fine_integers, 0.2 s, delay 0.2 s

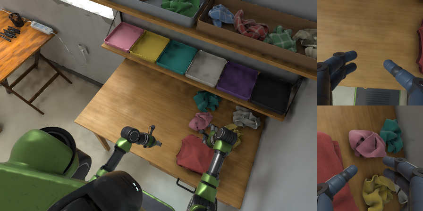R 629 -126 920, 63 30 -72, 78 -15 61, 43, tips 0 -30 146, 12 29 147, -12 30 146. L 447 138 887, 42 0 -91, 0 -100 0, 45, tips 0 32 145, 12 -30 147, -12 -31 147. Base. Camera 79 -77 2017, 45 22 -86, 46 -89 1
62916,-12607,92020,19584,18790,10444,4266,0,-3029,14552,1152,2938,14666,-1151,2956,14635,44686,13845,88675,30667,29,6792,4531,0,3195,14537,1152,-3032,14670,-1151,-3060,14676,0,0,0

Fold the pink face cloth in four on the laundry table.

64753,-11448,90020,15794,21530,10951,4272,0,-3051,14557,1152,2928,14672,-1151,2947,14642,44696,13844,88663,30665,29,6793,4573,0,3228,14559,1152,-3023,14677,-1151,-3051,14682,2,19,1
